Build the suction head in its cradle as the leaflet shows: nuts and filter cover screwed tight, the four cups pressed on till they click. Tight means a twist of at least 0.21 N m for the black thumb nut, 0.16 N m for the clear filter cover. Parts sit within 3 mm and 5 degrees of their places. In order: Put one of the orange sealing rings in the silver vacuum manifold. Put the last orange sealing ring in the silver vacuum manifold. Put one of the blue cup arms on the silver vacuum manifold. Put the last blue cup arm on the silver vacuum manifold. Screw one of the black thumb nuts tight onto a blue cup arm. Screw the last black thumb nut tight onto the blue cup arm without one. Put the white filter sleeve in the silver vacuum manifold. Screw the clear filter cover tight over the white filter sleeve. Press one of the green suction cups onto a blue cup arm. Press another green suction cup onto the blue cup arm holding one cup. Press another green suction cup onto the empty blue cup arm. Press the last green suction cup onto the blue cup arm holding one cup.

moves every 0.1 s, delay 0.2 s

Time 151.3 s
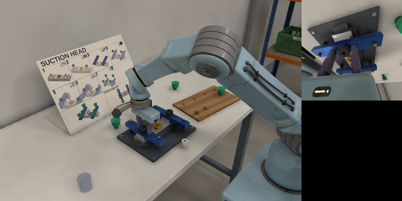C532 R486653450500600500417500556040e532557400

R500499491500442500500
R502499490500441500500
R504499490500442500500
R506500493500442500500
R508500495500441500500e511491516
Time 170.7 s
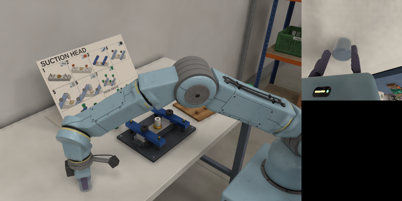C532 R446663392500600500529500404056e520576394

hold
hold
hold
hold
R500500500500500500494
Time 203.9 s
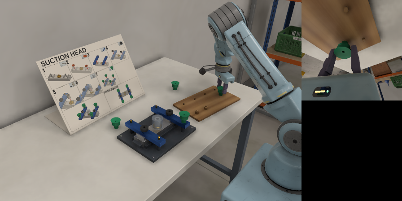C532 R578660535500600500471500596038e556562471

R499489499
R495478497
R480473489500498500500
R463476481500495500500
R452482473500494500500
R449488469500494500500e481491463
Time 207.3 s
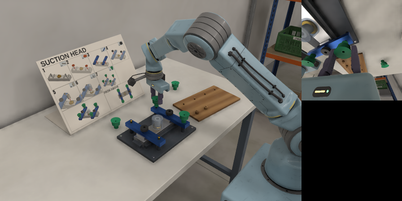C532 R500646489501600499453501588038e531560423

hold
hold
hold
R501503499499504500500
R502506500499507500500
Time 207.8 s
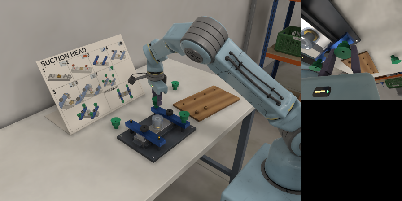C532 R500647489500600499466501594038e530561422

R502507500499505500500
R501506499
R501505499
hold
R501504498
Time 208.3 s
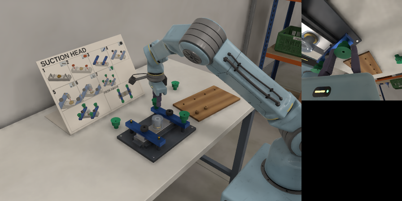C532 R501648490500600499472501596038e529562423

R501502499
R501500499
R501499499
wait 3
R501499499500500499516
hold
hold
R501500499
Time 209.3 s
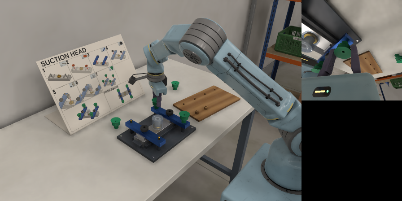C532 R501648490500600499473501596048e529561422

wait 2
R501496499
R501488500
R503480508
R508476520
R513483535
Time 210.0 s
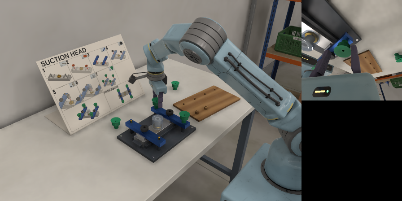C532 R501645490501600499473501596054e530560423

R517495547
R519505554
R519508555
R519507553501499501500
R521507554
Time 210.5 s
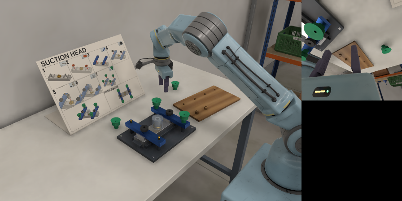C532 R509640513501600499473502596054e533564442

R521508553e508523544
R521509554e510527545
R519513551
R516519545501500500500
R512523534
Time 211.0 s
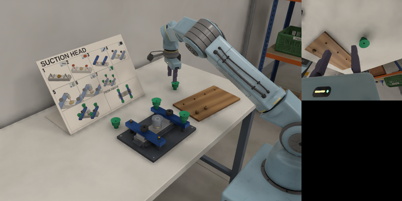C532 R521645542500600499472501596054e539577467

R506524516
R502517504
hold
R500501500
hold
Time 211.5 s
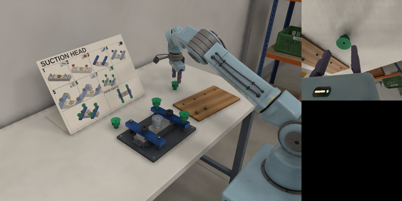C532 R525655554500600500472500596054e541586476

hold
hold
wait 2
R499505500
R499509500
R499511499
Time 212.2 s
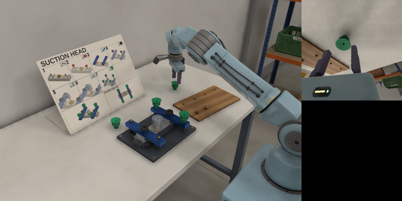C532 R525656554500600500472500596054e541586476

R500510499
R500509500
R500508500
R501505498
R501503497
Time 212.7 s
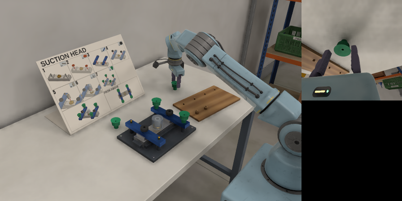C532 R525661554500600500472500596054e540588476

hold
hold
hold
R500500500500500500480
hold
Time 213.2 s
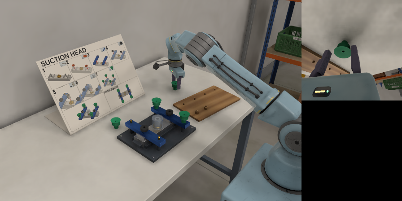C532 R525662553500600500472500596054e540588476

hold
hold
hold
hold
R500500500500500500495
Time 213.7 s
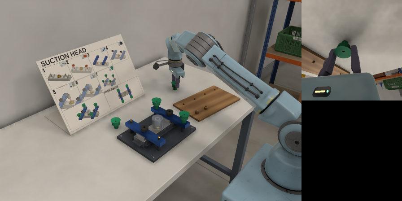C532 R525662553500600500472500596038e540588476

hold
hold
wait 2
R501490499
R500479497
R497467490
